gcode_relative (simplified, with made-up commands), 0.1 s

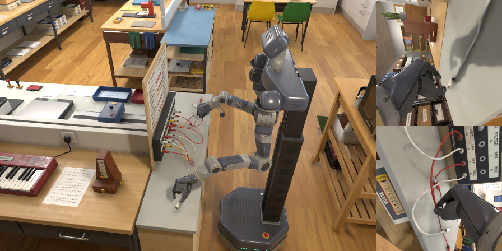R 420 -253 35, 19 -46 -87, 92 39 0, 0, tips 15 40 124, 17 52 126, 6 44 64, -10 42 57, -22 41 51. L 475 464 48, 24 67 -70, -97 22 -11, 13, tips 15 -27 124, 15 -66 125, 7 -44 75, -10 -40 66, -22 -39 59. Base. Camera 316 1390 1222, 9 -79 -61, -99 -11 -1

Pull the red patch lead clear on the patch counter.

T1 G91 G1 X4.9 Y-3.7 Z12.0 A0.5 B0.0 C1.9 S0.6
T1 M100 (ring) -0.9 0.5 0.0
T2 G91 G1 X0.0 Y0.0 Z0.0 A0.0 B0.0 C0.0 S12.7
